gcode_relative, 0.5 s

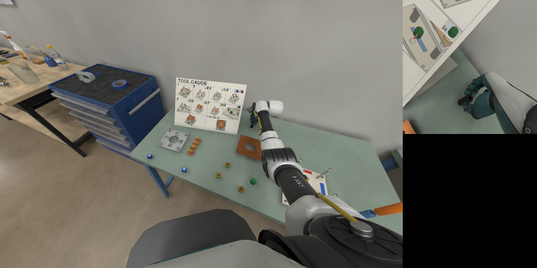R 623 -483 897, 0 0 -100, 98 -22 0, 14, tips 15 33 124, 24 61 125, 6 63 125, -10 41 66, -21 40 59. Base. Head -12 48. Camera 74 -21 1502, 65 -14 -75, -21 -98 0

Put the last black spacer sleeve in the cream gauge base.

G91 G1 X-0.6 Y-0.4 Z38.2 A0.0 B0.0 C0.0 S0.0
M100 (thumb) 0.2 7.2 -2.6
M100 (index) -0.3 -4.1 -1.3
M100 (middle) 0.0 -2.6 -1.2
M100 (ring) 0.0 0.0 -3.6
M100 (little) 0.4 0.1 -3.1
